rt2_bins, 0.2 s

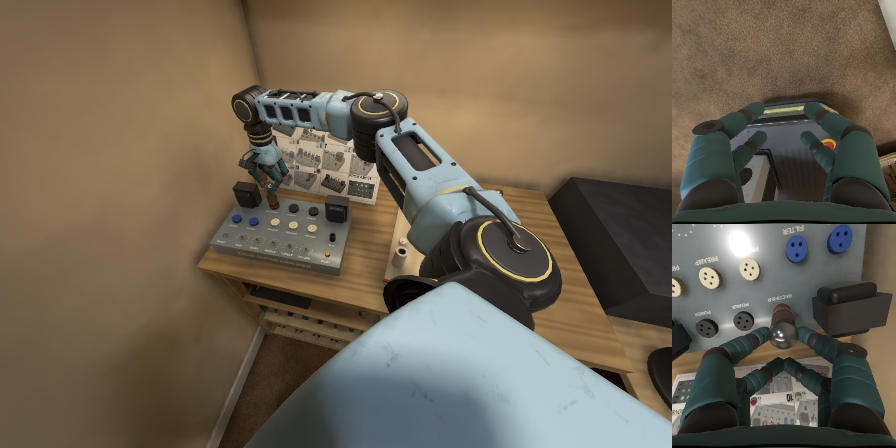R 607 -313 961, 2 2 -100, 94 35 2, 23, tips 19 -20 130, 19 19 130, -19 5 126, -19 -6 126. L 51 316 418, -10 0 -99, 98 -17 -10, 40, tips 19 28 131, 19 -28 131, -19 -28 131, -19 27 131. Base. Head -47 50. Camera 105 -56 1399, 44 -47 -77, -73 -68 0

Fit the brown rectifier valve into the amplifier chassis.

0 128 128 125 128 128 128 236 128 128 128 128 128 128 128 128 128 128 128 128 128 128 128 128 128 128 164 128 128 128 128 128 128 128 128 128 128 128 128 128 128 128 128 128
